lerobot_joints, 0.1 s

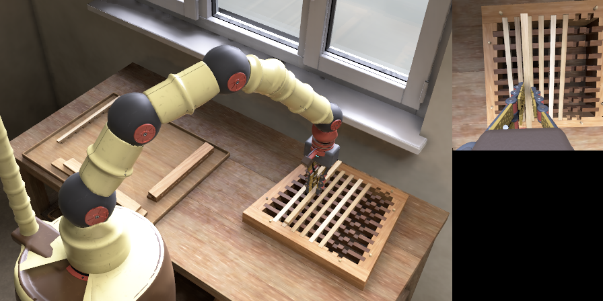R joints 25 37 29 69 1 45 -24, 649 -282 118, -1 1 -100, -2 -100 -1, 13. Torso joints 259. Base. Camera -485 -761 1388, 59 43 -68, 58 -81 0
{"j1.pos": 24.8, "j2.pos": 36.9, "j3.pos": 29.2, "j4.pos": 68.9, "j5.pos": 0.7, "j6.pos": 45.3, "j7.pos": -23.9, "grip.pos": 10, "t1.pos": 259.3, "forward.pos": 0.0, "left.pos": 0.0, "turn_left.pos": 0.0}

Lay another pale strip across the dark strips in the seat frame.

{"j1.pos": 27.9, "j2.pos": 40.8, "j3.pos": 27.1, "j4.pos": 64.4, "j5.pos": 0.2, "j6.pos": 47.7, "j7.pos": -26.7, "grip.pos": 7, "t1.pos": 259.3, "forward.pos": 0.0, "left.pos": -0.1, "turn_left.pos": 0.0}
